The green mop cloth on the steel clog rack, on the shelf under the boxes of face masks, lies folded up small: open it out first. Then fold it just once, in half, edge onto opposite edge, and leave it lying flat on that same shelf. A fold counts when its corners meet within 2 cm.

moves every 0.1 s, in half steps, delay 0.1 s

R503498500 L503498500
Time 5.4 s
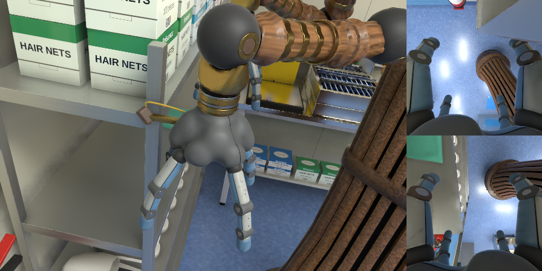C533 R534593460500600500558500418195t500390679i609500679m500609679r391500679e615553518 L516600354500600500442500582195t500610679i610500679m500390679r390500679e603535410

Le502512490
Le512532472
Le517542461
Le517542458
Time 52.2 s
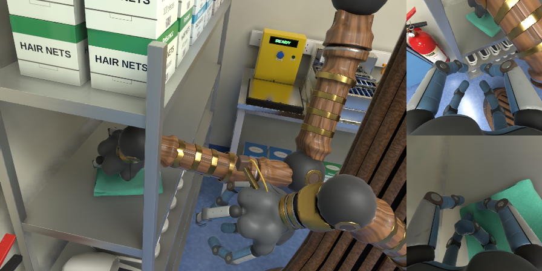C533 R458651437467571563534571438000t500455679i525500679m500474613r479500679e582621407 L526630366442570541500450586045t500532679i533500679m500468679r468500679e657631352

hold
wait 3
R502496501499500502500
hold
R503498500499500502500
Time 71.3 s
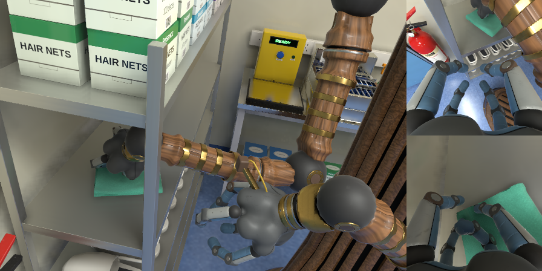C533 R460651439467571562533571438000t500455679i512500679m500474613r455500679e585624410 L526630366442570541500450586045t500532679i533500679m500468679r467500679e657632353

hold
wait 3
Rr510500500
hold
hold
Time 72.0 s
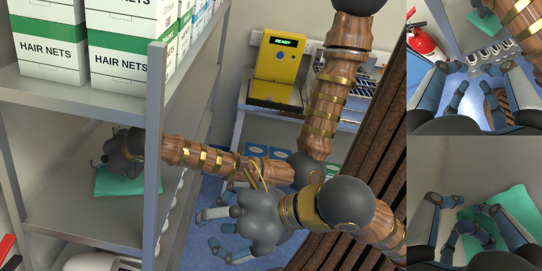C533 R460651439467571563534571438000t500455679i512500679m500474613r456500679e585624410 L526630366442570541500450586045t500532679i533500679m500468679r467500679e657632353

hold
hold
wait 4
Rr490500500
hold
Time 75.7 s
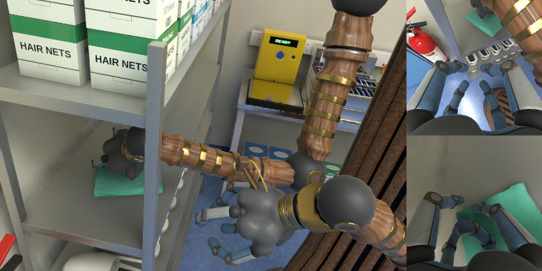C533 R460651439467571563533571438000t500455679i512500679m500474613r462500679e584623410 L526630366442570541500450586045t500532679i533500679m500468679r467500679e657632353

hold
hold
Rr506500500
hold
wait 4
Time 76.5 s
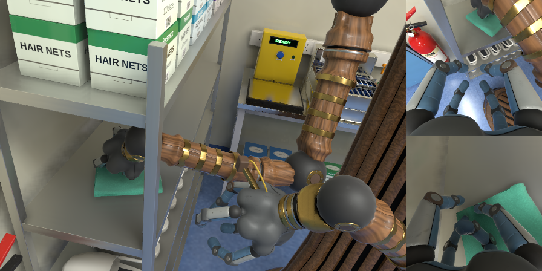C533 R460651439467571563533571438000t500455679i512500679m500474613r468500679e584623410 L526630366442570541500450586045t500532679i533500679m500468679r468500679e657632353

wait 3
R503490500
R503484500
R503480500500496500500
R503480500500490500500
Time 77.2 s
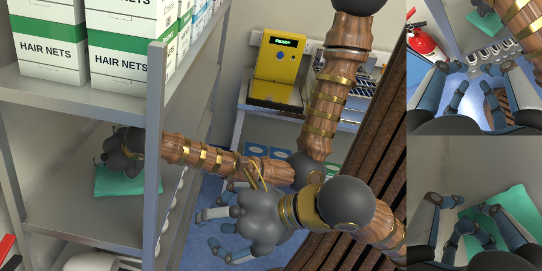C533 R460649439466571562534571438000t500455679i512500679m500474613r468500679e584623410 L526630366442570541500450586045t500532679i533500679m500468679r467500679e657632353

R502482497502480501500
R502484494503472500500e520516541
R501486488501470498500e519514543
R498488482501470498500e514514546
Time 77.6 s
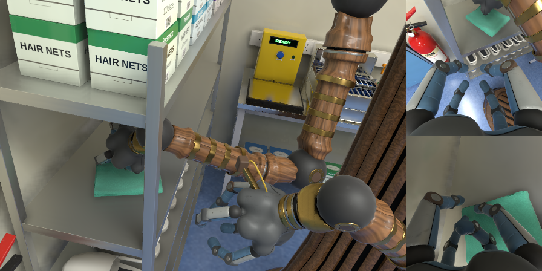C533 R460645437455570555545571446000t500455679i512500679m500474613r468500679e589627419 L526630366442570541500450586045t500532679i533500679m500468679r467500679e657631353

R498492479503470500500e510516548
R498492479503470500500
R498492479501470498500
R498494479500470500500
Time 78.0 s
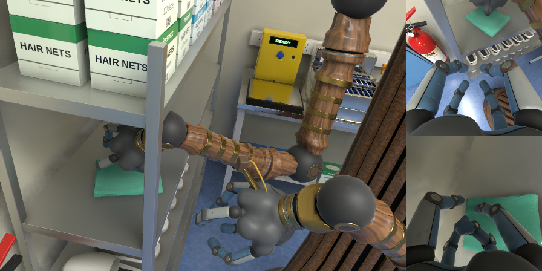C533 R458644431444569545557572460000t500455679i512500679m500474613r468500679e590630432 L526630366442570541500450586045t500532679i533500679m500468679r468500679e657632353

R498496479500470500500
R499498480501470498500
R498498479501470498500
R497498481501470498500
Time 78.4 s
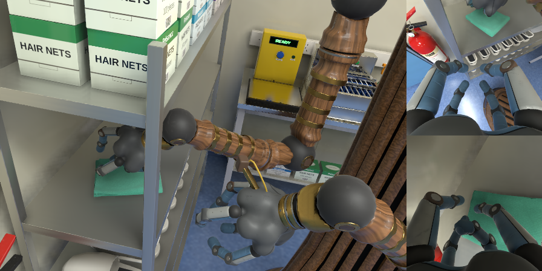C533 R457644427436569534564572473000t500455679i512500679m500474613r468500679e590632443 L526630366442570541500450586045t500532679i533500679m500468679r468500679e657632353

R498500479501470498500
R498498479500468500500e490496564
R498498479500468500500e489496561
R498498479501470498500e491496548
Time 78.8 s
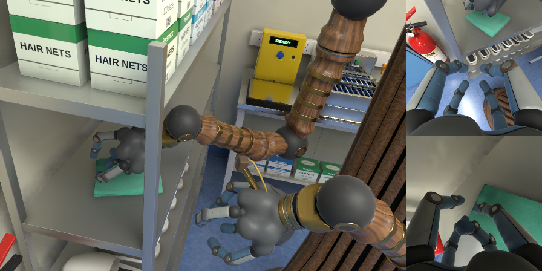C533 R456644421431569519569572490000t500455679i512500679m500474613r468500679e588632457 L526630366442570541500450586045t500532679i533500679m500468679r468500679e657632353

R497500476501470498500e492496536
R497500476500470500500
R496498478500470500500
R498498479501472498500
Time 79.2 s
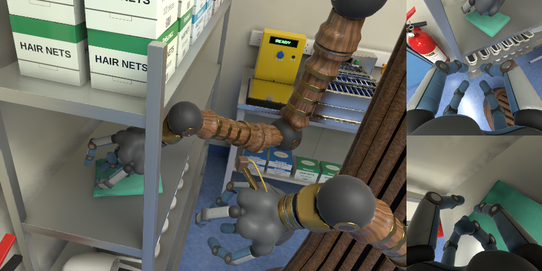C533 R454644415429570502570571510000t500455679i512500679m500474613r468500679e586630468 L526630366442570541500450586045t500532679i533500679m500468679r468500679e657632353

R499500484501480498500e491496520
R500498490500488500500e488494524
R502498497
R503498500
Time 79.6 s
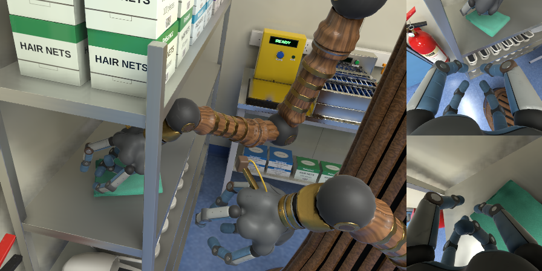C533 R453644412429570496569570517000t500455679i512500679m500474613r468500679e584629472 L526630366442570541500450586045t500532679i533500679m500468679r468500679e657631353

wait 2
Ri508500501r508500501
hold
Ri508500501r508500500
Ri508500500r508500500
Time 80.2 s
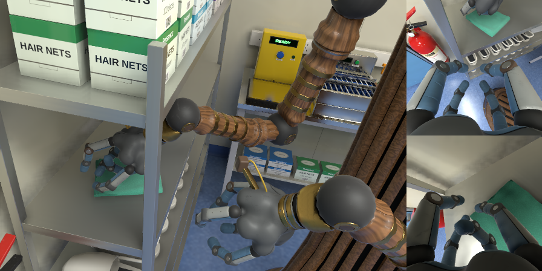C533 R453644412429570495569570517000t500455679i518500679m500474613r474500680e584629472 L526630366442570541500450586045t500532679i533500679m500468679r468500679e657631353

Ri508500500r508500500
Ri508500500r508500500
Ri508500500r508500499
Ri508500499r508500499
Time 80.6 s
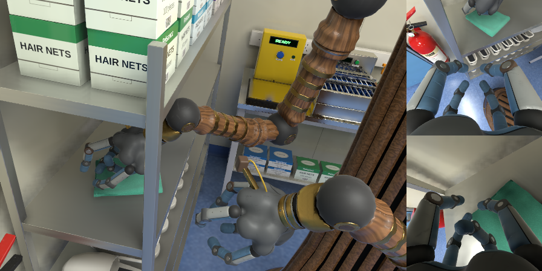C533 R453644412429570495569570517000t500455679i527500679m500474613r482500680e584629472 L526630366442570541500450586045t500532679i533500679m500468679r468500679e657631353

Ri508500499r507500499
Ri509500500
Ri508500500
hold
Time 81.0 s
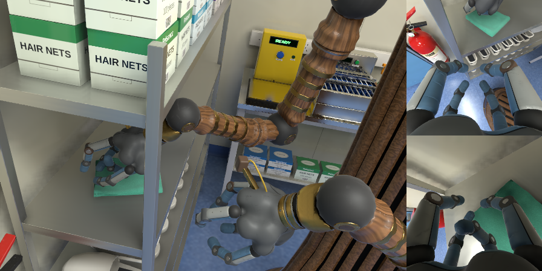C533 R453644412429570495569570517000t500455679i536500679m500474613r490500679e584629472 L526630366442570541500450586045t500532679i533500679m500468679r468500679e657631353

hold
R503502500e495498511
R503506500e488496521
R503512500500498500500e488494524
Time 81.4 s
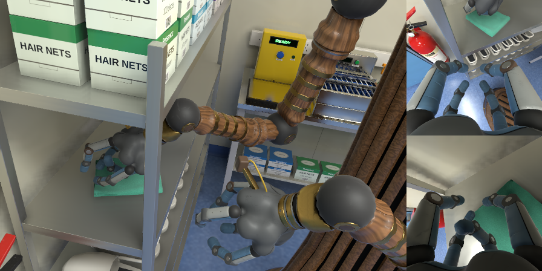C533 R453645412429570495569570517000t500455679i540500679m500474613r490500679e582629475 L526630366442570541500450586045t500532679i533500679m500468679r468500679e657632353

R503516500e490494522
R501516498e495496514
R501514498
R503510500
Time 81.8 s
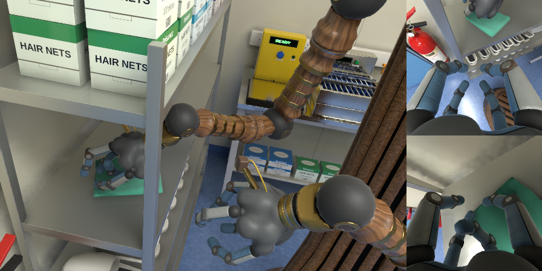C533 R453649412429570495569570518000t500455679i540500679m500474613r490500679e581628478 L526630366442570541500450586045t500532679i533500679m500468679r468500679e657632353

R503506500
hold
hold
hold
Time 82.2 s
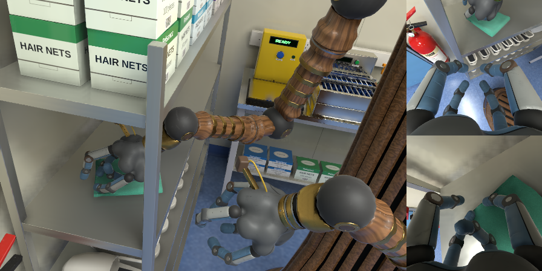C533 R453650412429571495569570518000t500455679i540500679m500474613r490500679e581627478 L526630366442570541500450586045t500532679i533500679m500468679r468500679e657632353

R503498502
R504498505
R501498508
R501498513
R501498513
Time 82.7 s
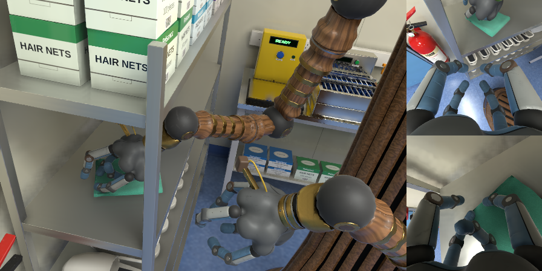C533 R453650413429570495569570518000t500455679i540500679m500474613r490500679e581627480 L526630366442570541500450586045t500532679i533500679m500468679r468500679e657632353

R502498511
R501498508
R501498506
hold
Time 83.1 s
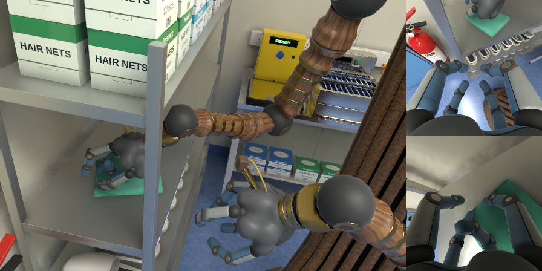C533 R453650416429570495569570518000t500455679i540500679m500474613r490500679e582627482 L526630366442570541500450586045t500532679i533500679m500468679r468500679e657632353

hold
hold
Ri511500500
hold
Ri512500500
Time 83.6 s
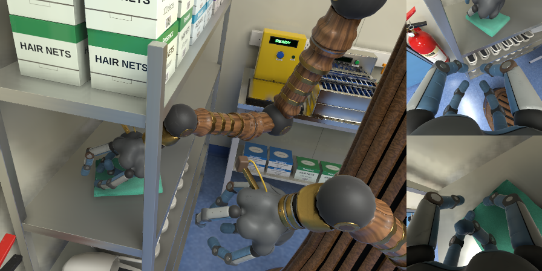C533 R452650416429571495569570518000t500455679i544500679m500474613r490500679e582627482 L526630366442570541500450586045t500532679i533500679m500468679r468500679e657632353

Ri508500500
hold
hold
hold
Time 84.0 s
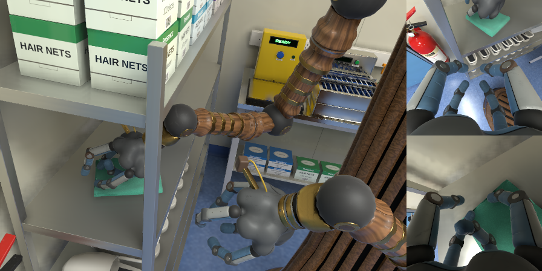C533 R452650416429571495569570518000t500455679i554500679m500474613r490500679e582627482 L526630366442570541500450586045t500532679i533500679m500468679r468500679e657632353

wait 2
R504490505
R502484511
R501486527496498499500
R503492544493496500500
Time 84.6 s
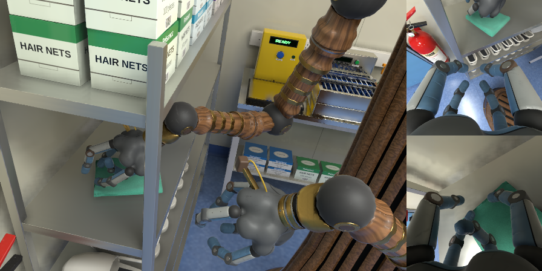C533 R452649417429571494569570518000t500455679i554500679m500474613r490500679e582626485 L526630366442570541500450586045t500532679i533500679m500468679r467500679e657632353

R506496558491496499500
R505500562490494498500 L504498501
R503504551491494499500e505470569
R502508533496496499500e491468565
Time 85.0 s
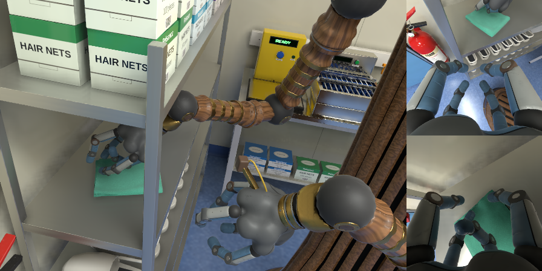C533 R453648430430571487569571515000t500455679i554500679m500474613r490500679e585620500 L526630366442570541500450586045t500532679i533500679m500468679r468500679e657632353

R501510516e490478539
R502510504
R503506500
R503502500
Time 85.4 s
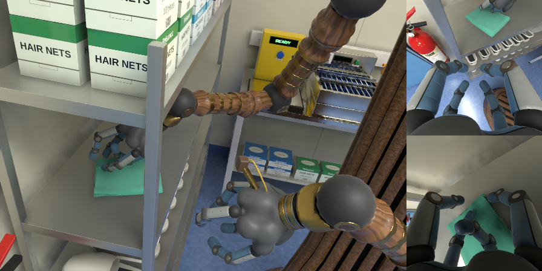C533 R452651433431571485569571515000t500455679i554500679m500474613r490500679e584617505 L526630366442570541500450586045t500532679i533500679m500468679r467500679e657632353

hold
hold
hold
R503500500
hold
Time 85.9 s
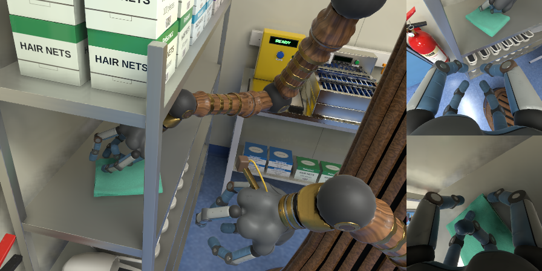C533 R452651433431571485569571515000t500455679i554500679m500474613r490500679e584617505 L526630366442570541500450586045t500532679i533500679m500468679r467500679e657632352

hold
R503496500
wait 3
Ri491500501
hold
Ri490500501
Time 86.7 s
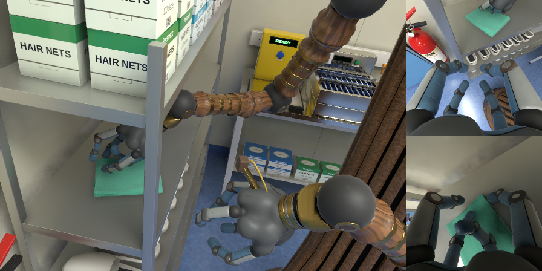C533 R452652433431571485569571515000t500455679i551500679m500474613r490499679e584617505 L526630366442570541500450586045t500532679i533500679m500468679r468500679e657632352

Ri489500499
Ri491500499
hold
hold
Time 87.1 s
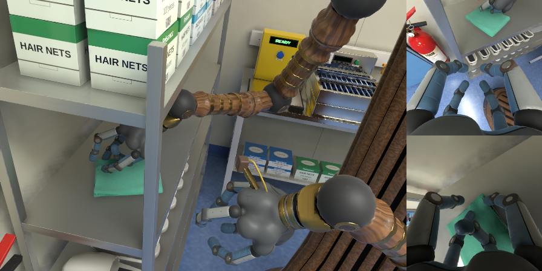C533 R452652433431571485569571515000t500455679i540500679m500474613r490499679e584617505 L526630366442570541500450586045t500532679i533500679m500468679r468500679e657632352

hold
Ri499500500
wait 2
Ri492500501
hold
Ri492500501
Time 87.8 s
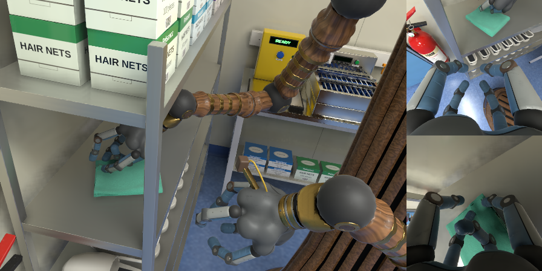C533 R452652433431571485569571515000t500455679i533500680m500474613r490499679e584617505 L526630366442570541500450586045t500532679i533500679m500468679r467500679e657632352

Ri490500499
Ri491500499
hold
hold
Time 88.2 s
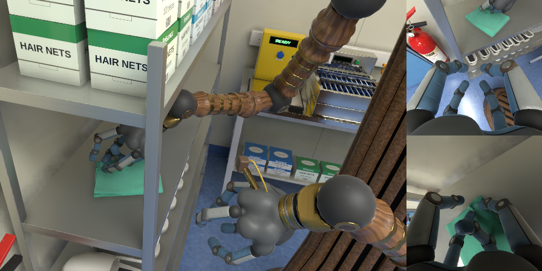C533 R452652433431571485569571515000t500455679i525500680m500474613r490499679e584617505 L526630366442570541500450586045t500532679i533500679m500468679r467500679e657632352

hold
hold
R503496500
R503494500
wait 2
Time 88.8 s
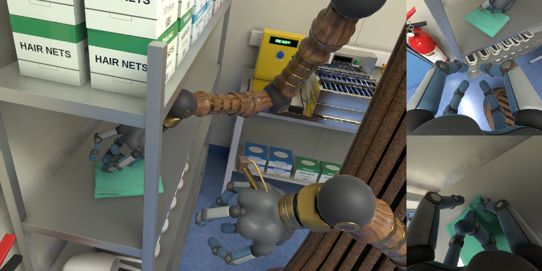C533 R452651433431571485569571515000t500455679i523500679m500474613r490499679e584617505 L526630366442570541500450586045t500532679i533500679m500468679r467500679e657632352

hold
Ri492500500r502501499
hold
Ri491500499
Ri488500496
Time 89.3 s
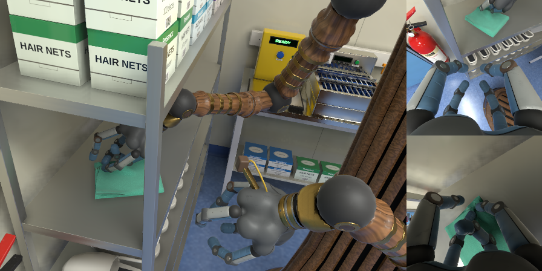C533 R452651433431571485569571515000t500455679i516500680m500474613r492500678e584617505 L526630366442570541500450586045t500532679i533500679m500468679r467500679e657632352

Ri487500494r501500499
hold
hold
hold
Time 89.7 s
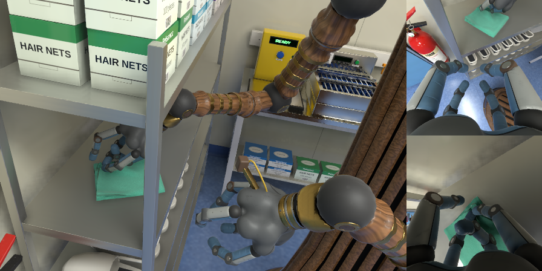C533 R452651433431571485569571515000t500455679i507500676m500474613r490500678e584617505 L526630366442570541500450586045t500532679i533500679m500468679r468500679e657632352

hold
R504494501
R504490501
R504484501
R506482499
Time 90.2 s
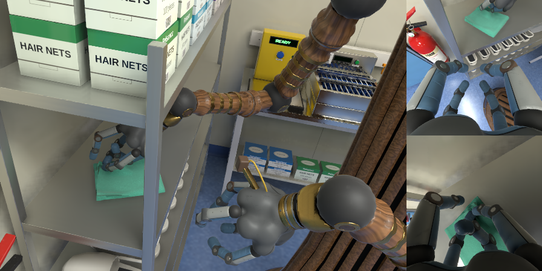C533 R453649433431571485569571515000t500455679i507500676m500474613r490500678e583617506 L526630366442570541500450586045t500532679i533500679m500468679r468500679e657632352

R506484499
R504488501
R504492501
hold
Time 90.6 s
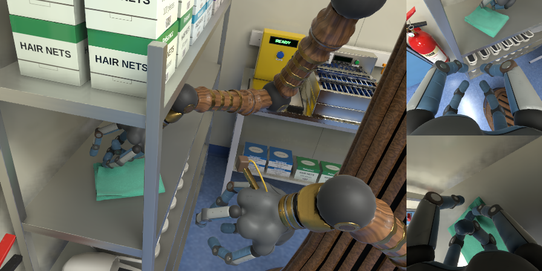C533 R453647433431571485569571515000t500455679i507500676m500474613r490500678e583617506 L526630366442570541500450586045t500532679i533500679m500468679r468500679e657632352

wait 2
Ri508500501r492500501
hold
Ri508500501r492500501
Ri508500501r492500501
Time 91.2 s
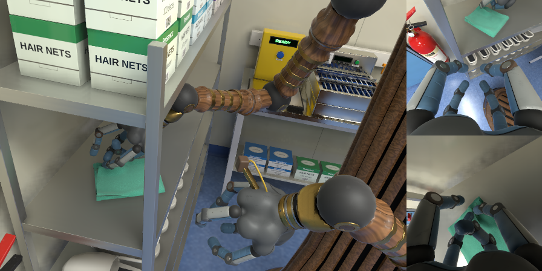C533 R453647433431571485569571515000t500455679i512500676m500474613r484500679e583617506 L526630366442570541500450586045t500532679i533500679m500468679r468500679e657632352

Ri508500500r492500500
Ri508500500r492500500
Ri508500500r492500500
Ri509500500r493500500
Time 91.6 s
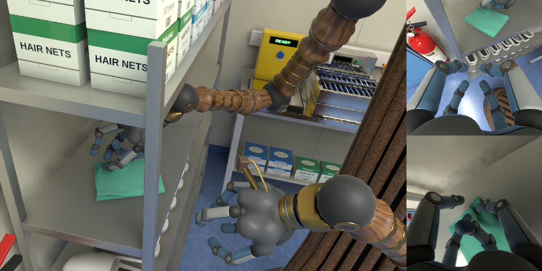C533 R453647433431571485569571515000t500455679i522500676m500474613r475500679e583617506 L526630366442570541500450586045t500532679i533500679m500468679r468500679e657632352

Ri510500501
Ri511500502
Ri513500502
Ri512500502
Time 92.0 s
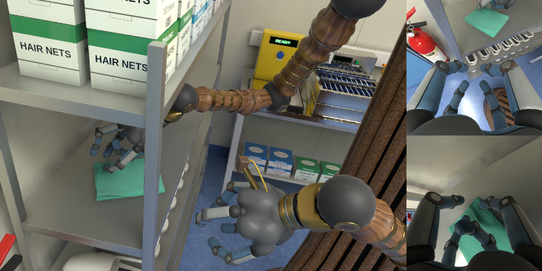C533 R453647433431571485569571515000t500455679i534500678m500474613r470500679e583617506 L526630366442570541500450586045t500532679i533500679m500468679r467500679e657632352

Ri512500501r508500500
Ri512500501
Ri512500500r508500500
Ri512500500r508500500
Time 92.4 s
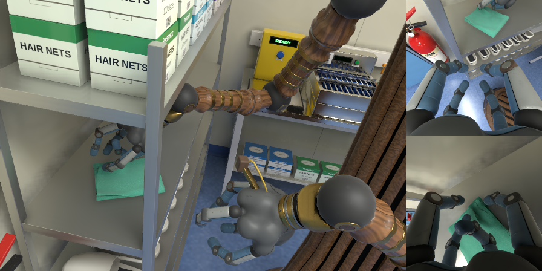C533 R453647433431571485569571515000t500455679i548500679m500474613r477500679e583617506 L526630366442570541500450586045t500532679i533500679m500468679r467500679e657632352

Ri512500500r508500499
Rr508500499
Rr508500499
Rr508500499
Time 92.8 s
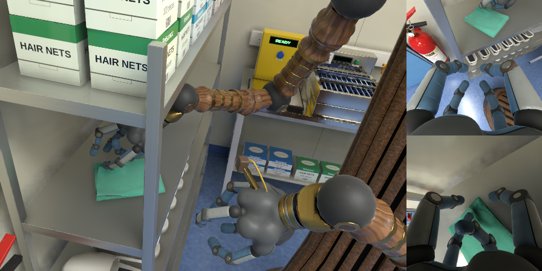C533 R453647433431571485569571515000t500455679i559500679m500474613r486500679e583617506 L526630366442570541500450586045t500532679i533500679m500468679r468500679e657632352

Rr505500500
hold
hold
R504498488500498500500
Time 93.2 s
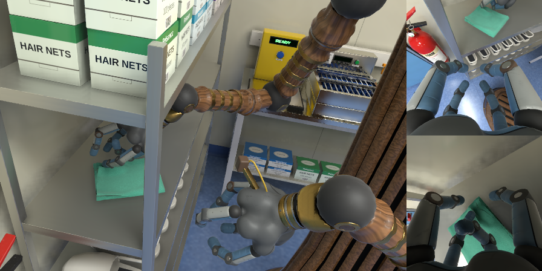C533 R453647433431571485569571515000t500455679i560500679m500474613r490500679e583617506 L526630366442570541500450586045t500532679i533500679m500468679r467500679e657632352

R504498476502496501500
R504500466504496501500
R504502463506494502500
R506508470506494502500
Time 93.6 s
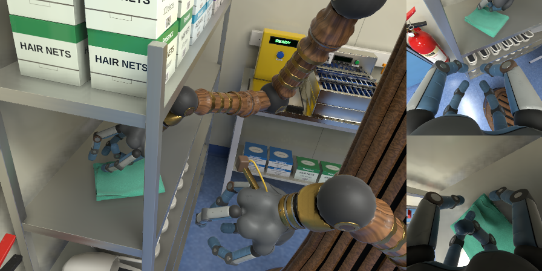C533 R454648426431571485568571520000t500455679i560500679m500474613r491500679e580618503 L526630366442570541500450586045t500532679i533500679m500468679r467500679e657632352

R506512485e501506488
R505514493e504506491
R504512498e502504497
R503508500e501502498
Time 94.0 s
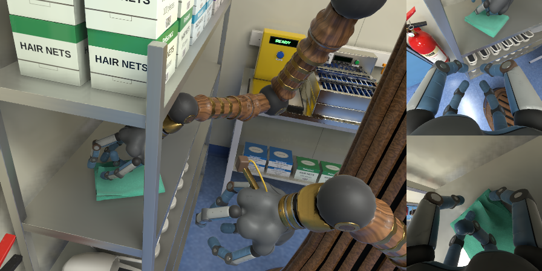C533 R454651424431571485568570522000t500455679i560500679m500474613r491500679e580619502 L526630366442570541500450586045t500532679i533500679m500468679r468500679e657632353

R503504500
hold
R503500500
hold
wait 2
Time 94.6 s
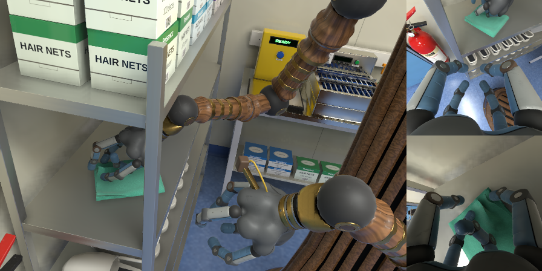C533 R454652424431571485568571521000t500455679i560500679m500474613r491499678e581619502 L526630366442570541500450586045t500532679i533500679m500468679r467500679e657632353

Ri492500503
hold
Ri491500502
Ri488500500
Ri487500499
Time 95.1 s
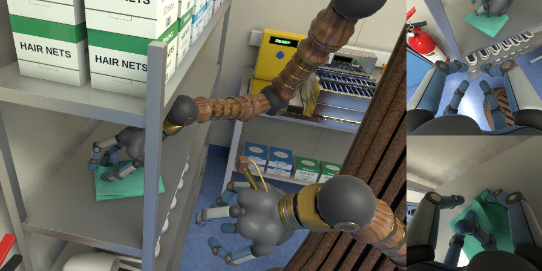C533 R454652424431571485568571521000t500455679i552500682m500474613r491499678e581619502 L526630366442570541500450586045t500532679i533500679m500468679r467500679e657632353

Ri487500498
Ri486500498
hold
hold
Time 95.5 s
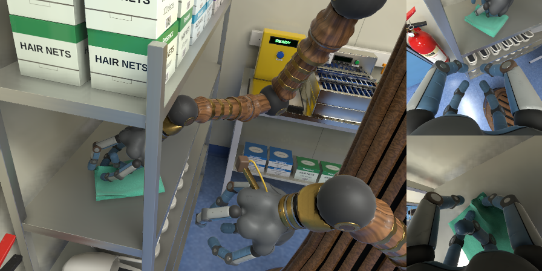C533 R454652424431571485568571521000t500455679i535500680m500474613r491499678e581619502 L526630366442570541500450586045t500532679i533500679m500468679r468500679e657632353

hold
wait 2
Ri508500499
hold
Ri508500499
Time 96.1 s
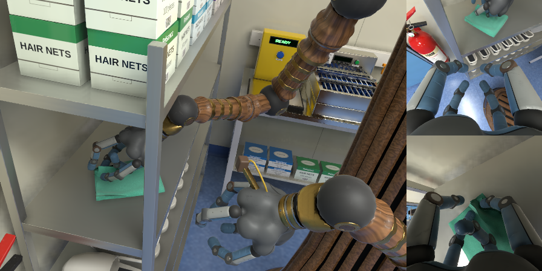C533 R454652424431571485568571521000t500455679i535500679m500474613r491499678e581619502 L526630366442570541500450586045t500532679i533500679m500468679r468500679e657632353

Ri510500500
Ri511500500
Ri512500500
Ri513500500
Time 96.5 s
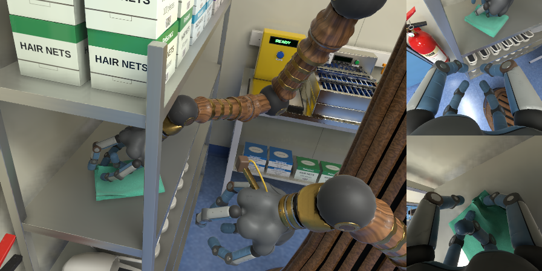C533 R454652424431571485568571521000t500455679i547500678m500474613r491499678e581619502 L526630366442570541500450586045t500532679i533500679m500468679r468500679e657632353

Ri511500500
hold
hold
hold
